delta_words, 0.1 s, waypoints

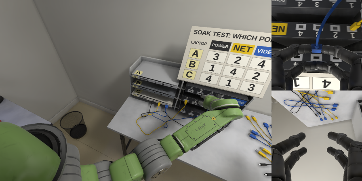R 664 390 121, 53 66 53, -71 0 70, 45, tips 18 -30 146, 18 31 146, -18 31 146, -18 -31 147. L 405 476 450, 35 58 74, -91 1 42, 15, tips 18 15 130, 18 -16 130, -18 -5 130, -18 6 130. Base. Head 25 41. Camera 1500, 0 66 75, 100 0 0

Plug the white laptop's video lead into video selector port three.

R right 0 close 1t500500500i500500500m500501501r500500500 L right 5 up 5 away 12 tipaway 1 tipright 1 close 15t500494497i501509496m500508495r500492496 B500499500
